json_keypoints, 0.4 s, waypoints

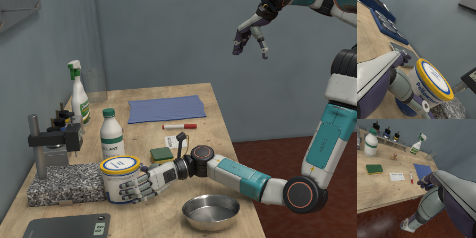R 442 88 339, 0 0 -100, 100 0 0, 93, tips 15 -10 122, 21 103 119, 4 105 123, -13 105 119, -28 101 98. L 526 572 71, 89 43 -15, 44 -90 0, 93, tips 15 31 109, 21 -124 105, 4 -126 109, -13 -125 106, -30 -119 83. Camera -585 1485 714, 66 -68 -32, -73 -68 -7
{"right": {"points": [442.4, 88.3, 459.5, 385.7, 88.4, 339.5, 498.8, 88.5, 339.5], "thumb": [14.8, -9.7, 122.0], "index": [21.3, 103.4, 119.1], "middle": [3.9, 105.1, 122.9], "ring": [-12.6, 105.4, 119.5], "little": [-28.4, 101.5, 98.4]}, "left": {"points": [419.8, 519.6, 89.2, 551.3, 521.0, 71.2, 501.6, 622.6, 71.4], "thumb": [15.0, 31.4, 108.7], "index": [21.4, -124.3, 104.8], "middle": [3.9, -125.6, 108.8], "ring": [-12.8, -125.1, 106.2], "little": [-30.1, -119.1, 83.2]}}

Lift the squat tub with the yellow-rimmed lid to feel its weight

{"right": {"points": [442.3, 88.3, 459.7, 385.6, 88.4, 339.8, 498.7, 88.4, 339.6]}, "left": {"points": [445.6, 532.7, 81.6, 577.0, 534.0, 63.2, 527.3, 635.6, 63.3], "thumb": [14.9, 26.0, 112.7], "index": [21.4, -120.3, 107.1], "middle": [3.9, -124.0, 109.5], "ring": [-12.8, -120.9, 109.7], "little": [-28.9, -115.3, 87.7]}}
